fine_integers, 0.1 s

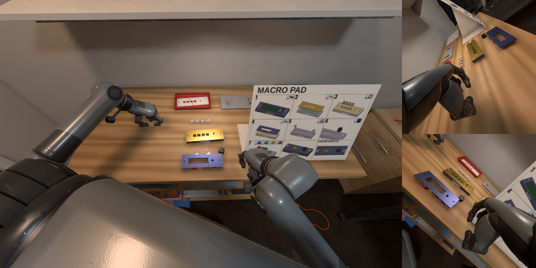R 357 -51 73, -8 -4 -100, 85 52 -9, 9, tips 17 28 108, 26 64 109, 6 44 75, -13 41 66. L 420 383 49, 0 0 -100, -59 81 0, 10, tips 17 -28 107, 26 -65 109, 6 -43 74, -13 -40 66. Head 22 56. Camera 116 27 596, 52 21 -83, 37 -93 0
35652,-5068,7349,-15169,-26948,1142,938,1688,2816,10780,2554,6434,10910,560,4374,7483,-1314,4057,6633,41999,38324,4948,9773,-29854,39,1010,1727,-2768,10745,2561,-6517,10917,560,-4340,7432,-1312,-4035,6635,3824,9779

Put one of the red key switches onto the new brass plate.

35712,-4395,7340,-15286,-26878,1140,929,1689,2791,10779,2592,6481,10905,560,4375,7493,-1330,4033,6618,42015,38288,4962,9772,-29856,28,1034,1731,-2743,10748,2566,-6573,10832,560,-4345,7398,-1318,-4046,6601,3820,9779
